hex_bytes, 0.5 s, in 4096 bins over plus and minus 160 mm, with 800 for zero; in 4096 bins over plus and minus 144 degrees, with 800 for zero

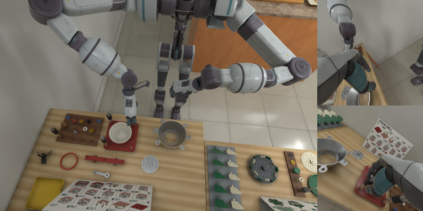R -115 982 479, 0 100 2, -7 2 -100, 22, tips 20 36 153, 34 80 154, 9 78 153. L 142 887 571, -2 100 3, 99 2 -12, 23, tips 21 -28 153, 22 -88 154, 9 -54 93. Base. Camera 1113, 3 87 50, 100 -3 0

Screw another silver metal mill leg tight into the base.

7F88027FB802800508C8480080080080080C80080080E80D800800800800800800CDF800800800800800800800800800800800800
